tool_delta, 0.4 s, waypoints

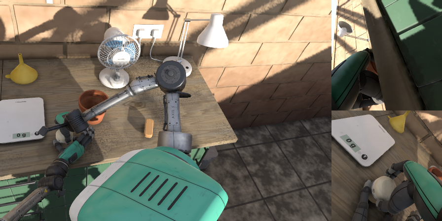R -197 923 656, 0 100 0, -53 0 85, 55, tips 15 12 124, 24 81 125, 7 82 125, -10 43 56, -22 42 51. L -179 952 660, -44 20 88, -88 10 -46, 96, tips 13 7 124, 22 -65 125, 4 -142 112, -16 -136 106, -36 -119 90. Camera 974, 16 72 67, 98 -22 0

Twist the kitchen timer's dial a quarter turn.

R500500500500500500503t500498500i500503500m500502500r500500500l500500500 L500500500500500500485t500490502i499510497m500500500r500500500l500500500
